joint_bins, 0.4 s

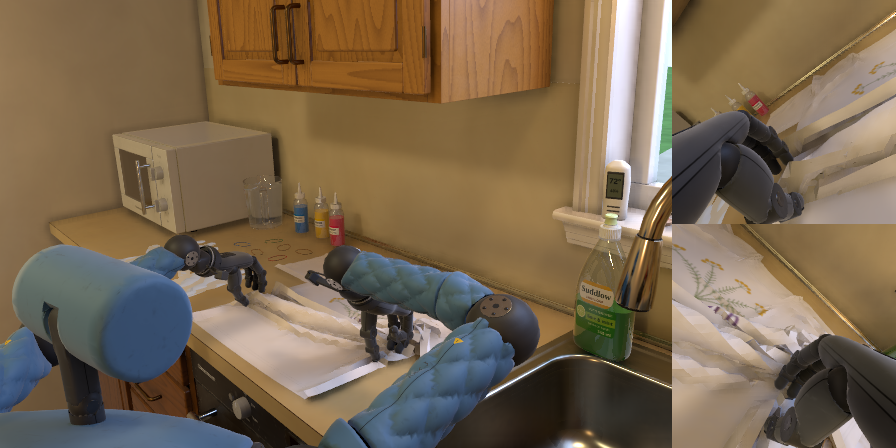R joints 140 50 -110 108 75 -92 93, 610 -308 931, 0 0 -100, 77 -63 0, 31, tips 17 23 123, 26 70 125, 6 71 124, -13 40 67. L joints 109 4 -73 41 69 -47 11, 840 5 940, 31 -16 -94, -83 44 -35, 31, tips 17 -23 123, 26 -70 125, 6 -71 124, -15 -71 121. Torso joints 159. Camera -446 -391 1499, 94 15 -29, 14 -99 -5

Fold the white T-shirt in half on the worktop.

135 125 134 133 137 118 131 87 127 127 128 128 128 128 128 128 128 128 128 128 133 134 133 135 134 116 121 82 128 128 128 128 128 128 128 128 128 128 128 128 128
